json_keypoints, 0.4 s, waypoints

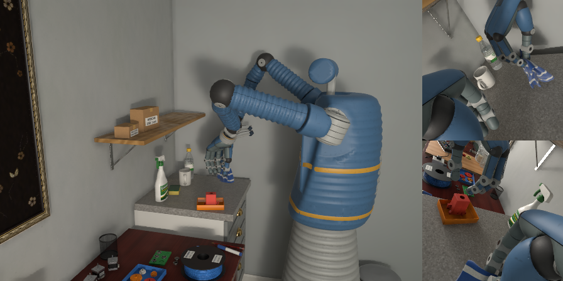R 620 -342 1030, 1 1 -100, 53 85 2, 0, tips 27 65 196, 37 88 200, 7 83 198, -22 82 194. L 569 -79 1066, 0 0 -100, -77 64 0, 41, tips 27 -41 198, 37 -108 199, 7 -108 199, -22 -109 194. Camera 128 1709 1637, 26 -94 -21, -96 -27 0
{"right": {"points": [618.8, -343.1, 1150.2, 614.7, -350.0, 1030.0, 625.2, -333.0, 1030.4], "thumb": [26.9, 65.3, 195.8], "index": [37.4, 88.4, 199.8], "middle": [7.0, 83.5, 197.8], "ring": [-22.2, 82.1, 193.5]}, "left": {"points": [569.4, -79.2, 1185.9, 545.8, -59.3, 1066.1, 592.4, -98.2, 1065.8], "thumb": [26.6, -41.2, 197.8], "index": [36.5, -108.1, 199.3], "middle": [7.4, -107.6, 199.5], "ring": [-22.0, -108.9, 193.8]}}

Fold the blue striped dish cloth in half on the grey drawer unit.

{"right": {"points": [630.4, -342.7, 1151.8, 627.0, -346.8, 1031.5, 641.3, -332.8, 1032.3], "thumb": [29.6, 83.5, 188.6], "index": [36.3, 75.3, 194.5], "middle": [7.6, 81.1, 196.5], "ring": [-22.2, 82.0, 193.6]}, "left": {"points": [568.9, -79.1, 1186.1, 545.4, -59.2, 1066.3, 591.9, -98.0, 1066.0], "thumb": [26.7, -42.0, 197.7], "ring": [-22.2, -109.0, 193.8]}}
